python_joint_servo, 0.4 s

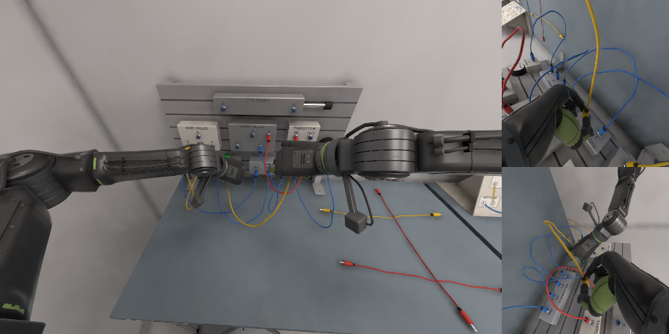R joints 129 52 -113 135 66 -42 1, 436 -97 1156, 70 -10 -71, 12 99 -2, 3, tips 17 34 106, 19 58 108, 7 45 64, -10 43 57, -22 42 51. L joints 94 35 -99 107 56 -56 -27, 552 84 1022, 70 31 -64, -4 91 40, 3, tips 18 -33 106, 18 -58 108, 6 -45 64, -10 -42 57, -22 -42 51. Torso joints 465. Base. Head 0 40. Camera 108 -1 1444, 76 0 -65, 0 -100 0
right.servo_j([2.255, 0.913, -1.978, 2.357, 1.154, -0.733, 0.025])
right.gripper.move(0.003)
right.move_thumb(0.017, 0.034, 0.106)
right.move_index(0.019, 0.058, 0.108)
right.move_middle(0.007, 0.045, 0.064)
right.move_ring(-0.010, 0.043, 0.057)
right.move_little(-0.022, 0.042, 0.051)
left.servo_j([1.634, 0.613, -1.726, 1.876, 0.986, -0.977, -0.468])
left.gripper.move(0.003)
left.move_thumb(0.018, -0.033, 0.106)
left.move_index(0.018, -0.058, 0.108)
left.move_middle(0.006, -0.045, 0.064)
left.move_ring(-0.010, -0.042, 0.057)
left.move_little(-0.022, -0.042, 0.051)
torso.move(0.465)
base.move(0.000, 0.000, 0.000)
head.move(-0.001, 0.700)

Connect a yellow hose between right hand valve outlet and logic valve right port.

right.servo_j([2.213, 0.926, -1.990, 2.344, 1.137, -0.658, -0.034])
right.gripper.move(0.000)
right.move_thumb(0.017, 0.036, 0.105)
right.move_index(0.020, 0.053, 0.105)
right.move_ring(-0.011, 0.043, 0.057)
left.servo_j([1.568, 0.558, -1.755, 1.717, 0.991, -0.849, -0.622])
left.gripper.move(0.000)
left.move_thumb(0.018, -0.036, 0.104)
left.move_index(0.020, -0.052, 0.105)
left.move_middle(0.006, -0.045, 0.063)
left.move_ring(-0.011, -0.043, 0.056)
left.move_little(-0.021, -0.042, 0.051)
